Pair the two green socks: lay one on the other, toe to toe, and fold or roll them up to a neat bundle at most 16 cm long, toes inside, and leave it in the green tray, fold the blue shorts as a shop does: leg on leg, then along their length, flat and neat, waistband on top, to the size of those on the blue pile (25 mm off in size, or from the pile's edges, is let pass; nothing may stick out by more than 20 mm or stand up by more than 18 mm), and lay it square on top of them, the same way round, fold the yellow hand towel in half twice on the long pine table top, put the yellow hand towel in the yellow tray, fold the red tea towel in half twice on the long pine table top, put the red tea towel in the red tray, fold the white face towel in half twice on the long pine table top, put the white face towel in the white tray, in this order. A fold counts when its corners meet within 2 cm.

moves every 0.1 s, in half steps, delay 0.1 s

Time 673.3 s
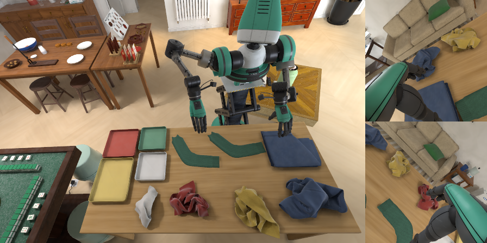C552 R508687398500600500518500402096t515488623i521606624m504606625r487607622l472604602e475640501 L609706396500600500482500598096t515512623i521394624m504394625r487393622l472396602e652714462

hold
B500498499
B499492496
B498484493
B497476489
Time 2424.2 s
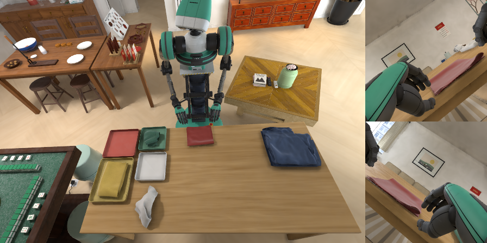C552 R482768462524567430522426436025t515527624i521566625m504567625r488567622l473569609e444736590 L531768462476567429521574563025t515473624i521433625m504434625r488433621l472431609e575736589

Re501500502
hold
hold
hold
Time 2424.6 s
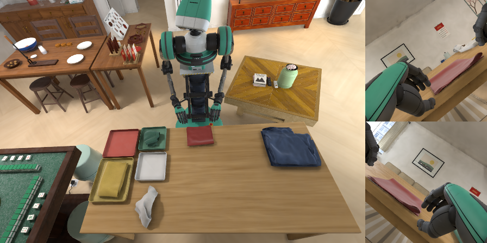C552 R482768462524567430522426437025t515527624i521566625m504567625r488567622l473569609e445736590 L531768463476567430521574563025t515473624i521433625m504434625r488433621l472431609e575736589

hold
R501494497502500499500t500495500i500506500m500505500r500506500l500506500 L499494496502500499500t500505500i500494500m500494500r500494500l500494500
R504486492506500500500t500490500i500510500m500510500r500510500l500510500 L498488494506500498500t500509500i500490500m500490500r500490500l500490500
R505476485511500502500m500509500 L496480489511500496500t500509500
R506470481515502505500e353466410 L494474483517500494500
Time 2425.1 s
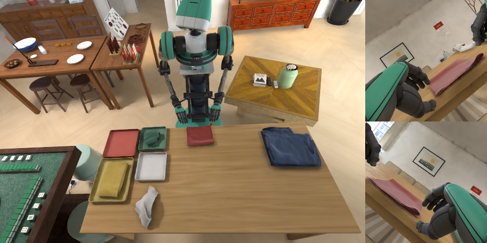C552 R482766461524569432522428435037t515521624i521573625m504573625r488574622l473576609e438736588 L531766462477569432522572566037t515479624i521427625m504427625r488426621l472424609e577736588

R506470476522504509500e375454389 L490466474521498494500e565500439
R510470471529504510500e406452379 L491466469527498492500e565498418
R511478466532504512500e440458384 L489474466531498491500e552498406
R511488462532502512500 L488486462533498490500
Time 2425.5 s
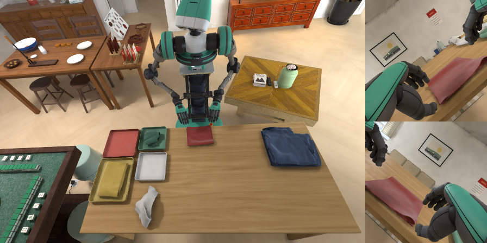C552 R484760456518581444524441423044t515517624i521576625m504576625r488577622l473579609e412727566 L529760457482581444525559577044t515483624i521423625m504424625r488423621l472422609e589736576

R515494454534502511500 L483494453534498489500
R519498448536502510500 L478500446536500489500
R522502445538502509500 L476502443536500489500
R523504442536502510500 L476504443534500489500
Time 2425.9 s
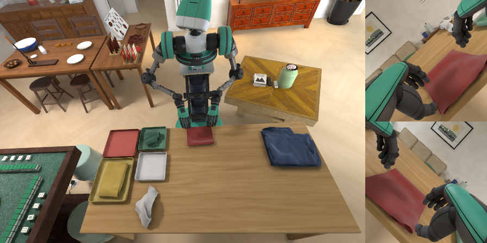C552 R487760447509593466526464410044t515517624i521576625m504576625r488577622l473579609e411723544 L526760448490594466528535589044t515483624i521423625m504424625r488423621l472422609e591736554

R523504447533502509500 L479506448531500491500
R519506454528502507500 L483508455527500492500
R513510467522502507500 L487510466523498493500
R507514478517500504500 L492512478517498494500
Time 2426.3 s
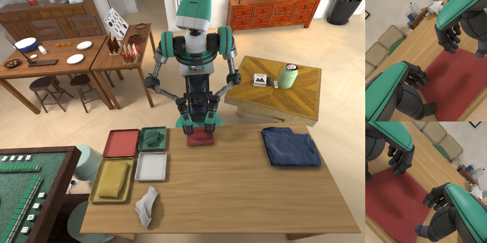C552 R491762437503599488526488404044t515517624i521576625m504576625r488577622l473579609e421720527 L522762438496599488529513595044t515483624i521423625m504424625r488423621l472422609e582733535

R503520486514500503500 L495518487513500495500
R503526490511500502500 L498526490510500498500
R504528494507500502500 L499528492507500497500
R502526495 L500526494506500498500
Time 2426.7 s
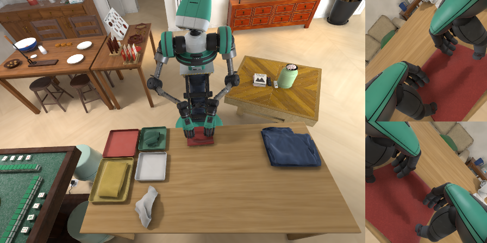C552 R491767434501600498526498404044t515517624i521576625m504576625r488577622l473579609e426719522 L521767435499600498529502596044t515483624i521423625m504424625r488423621l472422609e577731528

R501520497503500501500 L499518498
R498512501 L502512499
R498504501 L500506500
R500502500
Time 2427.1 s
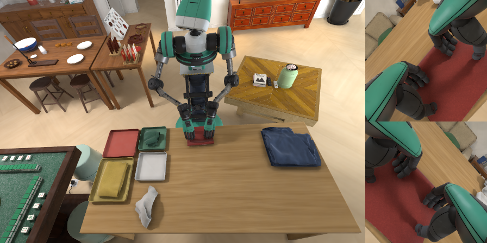C552 R492771434500600500527500404044t515517624i521576625m504576625r488577622l473579609e428720521 L521771435500600500529500596044t515483624i521423625m504424625r488423621l472422609e576731527

hold
hold
R501500502 L501500502
R500500504500502500500
R499500509 L500500506500502500500
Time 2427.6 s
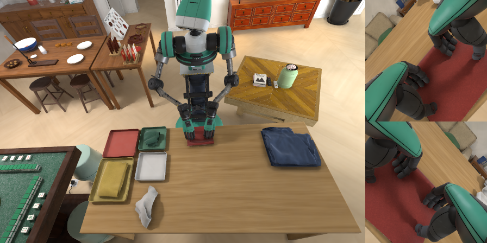C552 R492771434500600500526500404044t515517624i521576625m504576625r488577622l473579609e428720521 L521771435500600500529500596044t515483624i521423625m504424625r488423621l472422609e576731527

R500500513500502500500 L500500511
R499500515500502500500 L499500515500502500500
R499498520500502500500t501500500 L500500517500504500500
R499498520500504500500 L500500517
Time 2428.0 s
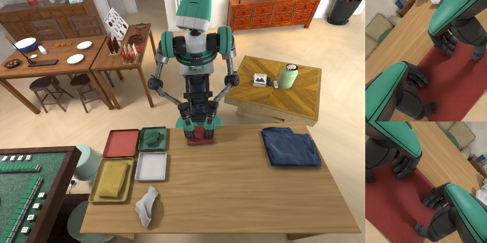C552 R492771437500600500525500403044t515517624i521576625m504577625r488577622l473579609e427721522 L521771437500600500530500595044t515483624i521423625m504424625r488423621l472422609e577731529

R501500519e489500506 L500500517500502500500
R502500516500502500500 L499500515500502500500
R500500513500502500500 L500500511500502500500
R500500511 L500500506500502500500
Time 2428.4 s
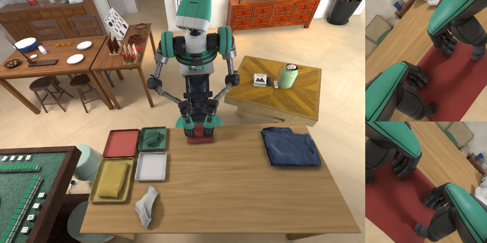C552 R492771440500600499523500403044t515517624i521576625m504577625r488577622l473579609e425721524 L521771440500600500532500595044t515483624i521423625m504424625r488423621l472422609e579732531

R500500506 L500500504
Rt499500500
L501500502
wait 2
R501500502500502500500
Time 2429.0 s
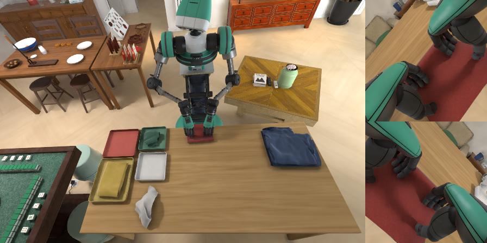C552 R492771441500600500522500403044t515517624i521576625m504577625r488577622l473579609e425722525 L521771441500600500533500594044t515482624i521423625m504424625r488423621l472422609e579733532

R499500503 L500500500500502500500
R500500504
R500500506
R500500506500502500500t500499500 L500500500500502500500
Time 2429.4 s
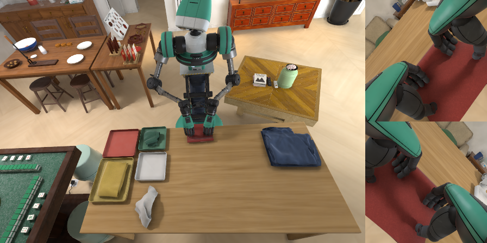C552 R492771442500600500522500402044t515518624i521576625m504577625r488577622l473579609e425722525 L521771441500600500534500594044t515483624i521423625m504424625r488423621l472422609e579732532

R500500506
hold
R501500502t501499501
R501500502
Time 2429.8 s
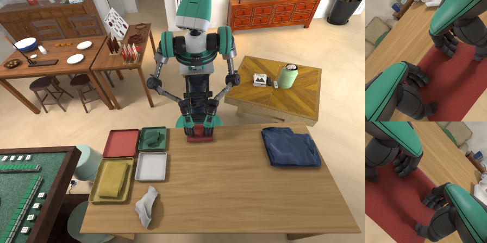C552 R492771443500600500521500402044t515517625i521576625m504577625r488577622l473579609e424722526 L521771441500600500534500594044t515483624i521423625m504424625r488423621l472422609e579732532

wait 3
R500494500t500499500 L501494502
R498486501498500501500t500499499 L501486502498502501500t499501500
R499472503496498500500 L501474504496502501500t500501500
R498462505493496498500 L502464506493500503500
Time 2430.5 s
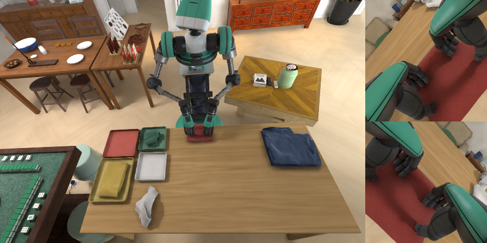C552 R492770443500600499521499402045t515517625i521576625m504577625r488577622l473579609e424722526 L521770441500600499535501594044t515483624i521423625m504424625r488423621l472422609e580732532

R496464508489494498500t500501500 L503464509489500504500t500499500
R495472510485492495500 L506472515487502505500
R492484520483492494500 L508482522483502506500
R491492527478492493500 L511492530479502508500
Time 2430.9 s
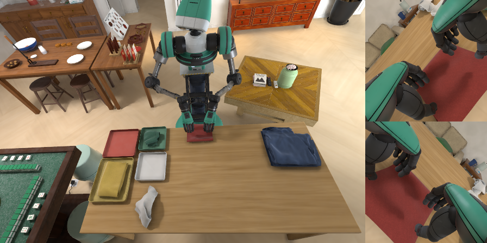C552 R491763444502600491525491404044t515517624i521576625m504577625r488577622l473579609e420721529 L521763443497600492535509593044t515483624i521423625m504424625r488423621l472422609e583733535

R490496536473492491500 L512496538474504512500
R488496541471492490500 L514498544473504512500
R485496546470492488500 L516498549471504513500
R484498549468492488500 L514498550469504514500
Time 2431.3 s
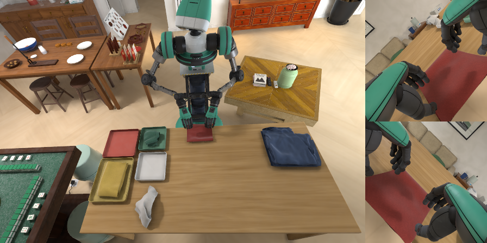C552 R489761451509596473529472409044t515518624i521576625m504577625r488577622l473579609e411721540 L524761450489596474536528589044t515482624i521423625m504424625r488423621l472422609e591735549

R484500549468492488500 L516500549466504513500
R485502546467492487500 L516502548466504513500
R488504541467494487500e501512589 L514502544469504514500
R491504538470494488500e520520593 L512502538473502512500
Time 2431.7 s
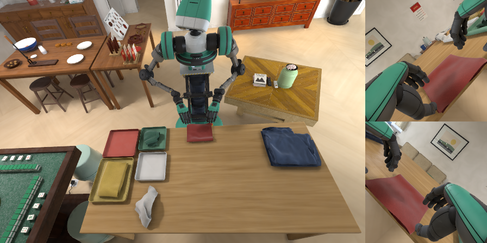C552 R486760460519586452531449420044t515518624i521576625m504576625r488577622l473579609e405722558 L527761459479586453535551578044t515482624i521423625m504424625r488423621l472422609e597734568

R493504528475496490500e544530595 L510504528474502512500
R496504517478498491500e572540597 L507506519478500510500
R500506504478500491500e610550595 L503512509481500507500
R499522503483500494500e646550593 L501520504483500506500
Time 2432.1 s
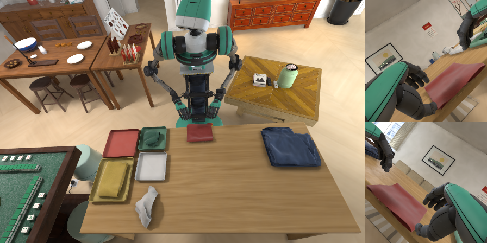C552 R485760465527573437529432433044t515518624i521576625m504576625r488577622l473579609e413727577 L529760465471573438531568567044t515482624i521423625m504424625r488423621l472422609e593733583

R496542501490502495500e676542577 L500534500486500507500
R496550501490502495500e669526546 L499544498489500506500
R502550499492500496500e618512514 L499546496491500503500
R503540497492500496500e566506493 L498540494493500503500
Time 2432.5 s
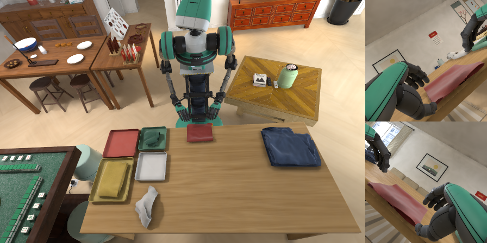C552 R485767466530565430526424440044t515518624i521576625m504576625r488577622l473579609e446736592 L529767465468565431527576559044t515482624i521423625m504424625r488423621l472422609e584735587

R502528495495500498500e528506490 L496530495494500502500
R500518496e510504492 L497520497
R501508497499500498500e500502496
Re499500498
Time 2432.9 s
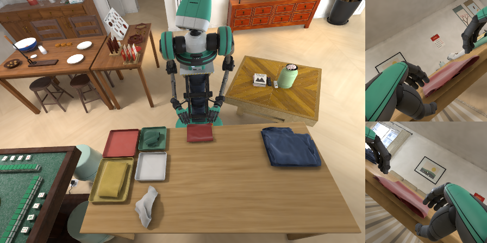C552 R485774465531562428525421443044t515518624i521576625m504576625r488577622l473579609e455737591 L528773464467561428526579556044t515482624i521423625m504424625r488423621l472422609e579737586

hold
L500500500
hold
R499500498 L499500498
R500502496e492502495 L498500494
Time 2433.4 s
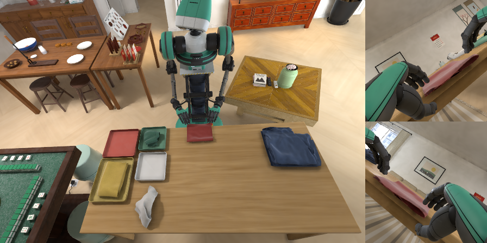C552 R485774465532561428524421443044t515518624i521576625m504576625r488577622l473579609e455737590 L528774464467561428526579556044t515482624i521423625m504424625r488423621l472422609e579737586

R503504490e489504489 L497502491
R506504487e491504486 L495502487
R506504483e493506481 L494504483
R508504480e494506479 L492504479
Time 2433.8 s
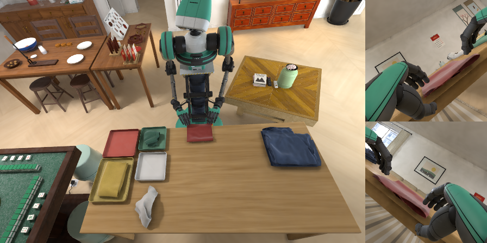C552 R486775462532561428524421444044t515518624i521576625m504576625r488577622l473579609e454737588 L527774462467561428526579556044t515482624i521423625m504424625r488423621l472422609e579737584

R510504475e491508476 L491502476
R509502473e494508472 L490500474
R509500473e499506475 L490498472
R510498475e502504476 L490498474
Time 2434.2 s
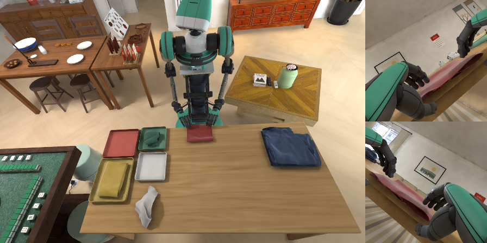C552 R488775457532561428524421443044t515518624i521576625m504576625r488577622l473579609e452739583 L525775457467561428526579556044t515482624i521423625m504424625r488423621l472422609e577739579

R508494482e501504485 L492496484
R504494492e498502494 L497494493
R502486499e492500501 L500488500
R501480502e487498505 L501484502
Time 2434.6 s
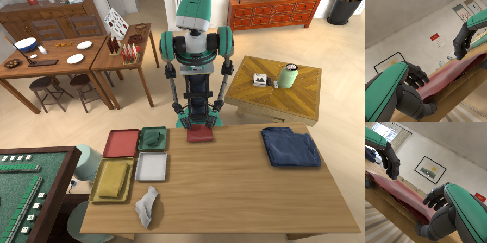C552 R489774454531561428524421443044t515518624i521576625m504576625r488577622l473579609e452740580 L524774453467562428526579556044t515482624i521423625m504424625r488423621l472422609e576740575

R501484502e489498504 L499486503
R498490501e493498503 L501490502
R498494501e496500501
Re498500501 L500498500
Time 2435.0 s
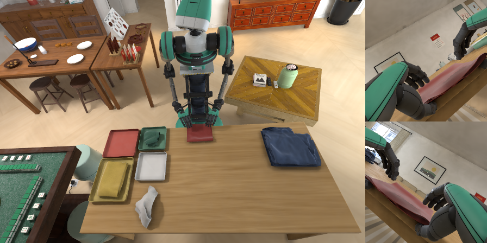C552 R489772454531562428524421443044t515518624i521576625m504576625r488577622l473579609e450739580 L524771454467562429526579556044t515482624i521423625m504424625r488423621l472422609e577739576

hold
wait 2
Rt500505500i500495500m500495500r500495500l500494500 Lt500495500i500504500m500505500r500505500l500505500
hold
Ri500495500m500495500r500495500 L501498502t500495500i500504500m500505500l500505500
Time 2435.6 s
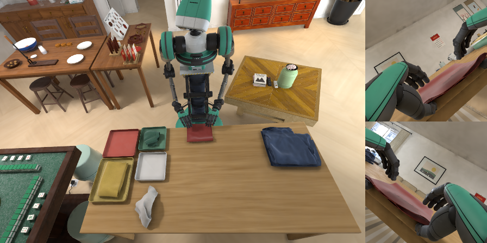C552 R489771454531561428524421443042t515518624i521575625m504576625r488576622l473578609e450739581 L524771454467562428526579556043t515482624i521424625m504425625r488424621l472422609e578739576

Rt500504500i500495500m500495500r500495500l500496500 Lt500496500i500504500m500505500r500505500l500505500
Rt500504500m500496500r500496500 Lt500496500i500504500
Rt500501500i500499500m500499500r500496500l500497500 Li500504500
Rt500505499i500497499m500498499r500494500l500494500 Li500501500r500505500l501504500
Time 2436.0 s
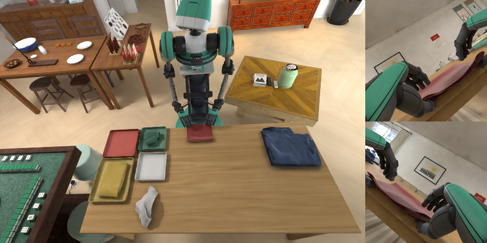C552 R489771454531561428524421443030t515524624i521569625m504569625r488569622l473571609e450739581 L524771454467561428526579556031t515476624i521430625m504431625r488431621l472429609e578739576

Rt499501500i500499500m500499500r500499500l500499500 Lt501492498i500503499m500503499r500505500l500505500
R501498502t500504500i500498500m500498500r500496500l500496500 Lt500499500i500499500m500501500r500501500l500501500
R499496503t500506499i500498500m500498500 L501498502t500494499i500502500m500502500r500502500l500502500
R497496503t499500500i501500500m499500500r500502500l500502500 L501496504t499503501i500500501m500499501r500497500l500497500
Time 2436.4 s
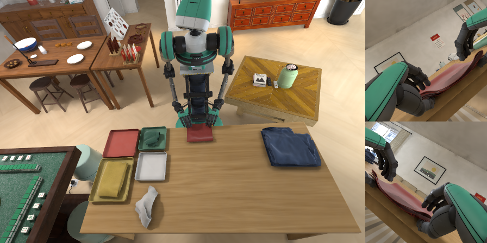C552 R489771454531561428524421443026t515526624i521567625m504567625r488566622l473568609e450739581 L524771454467562428526579556023t516471624i521432625m504434625r488436621l472434609e578739576

R498496505t499498500i500501500m500501500 L503496503m500499500
Rm500501500 L503496503r500497500l500497500
R499498503
L501500502
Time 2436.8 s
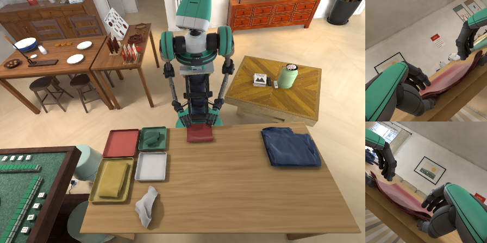C552 R489771455532561428524421443026t515526624i521567625m504567625r488567622l473569609e449739582 L524770455467561428526579556026t515473625i521432625m504433625r488433621l472431609e578739577

hold
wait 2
Rt500505500i500496500m500495500r500495500l500495500 Lt500493500i500505500m500505500r500505500l500505500
R501500502
Rt500505500i500496500m500495500r500495500 Li500506500l500505500
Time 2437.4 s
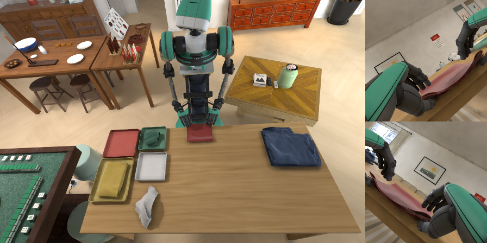C552 R489770455532561428524421443025t515526624i521567625m504567625r488567622l473569609e449739582 L525770455467561428526579556025t515473625i521433626m504433625r488433621l472431609e578739577

Rt500504500i500496500m500495500r500495500l500495500 L501500502t500494500i500506500m500505500r500505500l500505500
Rt500504500i500496500m500495500r500495500l500495500 Lt500495500i500506500m500505500r500505500l500505500
Rt500504500i500496500m500495500r500495500 Lt500495500i500506500m500505500l500505500
Rt500504500i500495500m500495500r500494500l500495500 Lt500494500i500506500m500505500r500505500l501506500
